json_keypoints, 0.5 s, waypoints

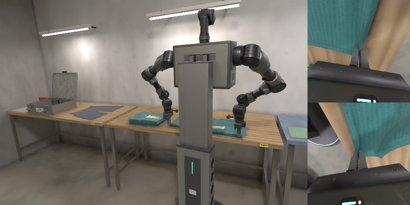R 324 -181 28, 14 0 -99, 99 -2 14, 4. L 338 430 28, 14 0 -99, -99 2 -14, 4. Base. Camera -1199 -413 646, 82 53 -23, 54 -84 -6
{"right": {"points": [306.6, -181.7, 146.6, 311.9, -181.1, 26.1, 335.9, -181.7, 29.6]}, "left": {"points": [320.6, 430.5, 147.1, 325.6, 430.3, 26.6, 349.8, 429.7, 30.1]}, "base": [0.0, 0.0, 0.000]}

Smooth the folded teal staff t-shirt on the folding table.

{"right": {"points": [305.8, -181.5, 148.5, 299.5, -180.8, 26.5, 345.3, -181.9, 32.9]}, "left": {"points": [318.8, 430.7, 148.5, 312.8, 430.9, 26.5, 358.7, 429.8, 33.0]}}
